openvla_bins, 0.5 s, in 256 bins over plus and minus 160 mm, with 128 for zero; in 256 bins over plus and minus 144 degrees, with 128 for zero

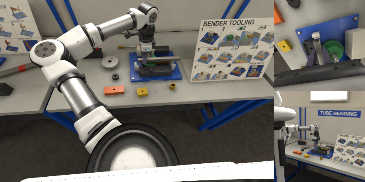R 40 -171 628, 0 56 83, -7 -83 56, 20. Base. Head -4 56. Camera 514, 0 -56 -83

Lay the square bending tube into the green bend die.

127 136 139 128 128 128 18 128 128 128 128 128
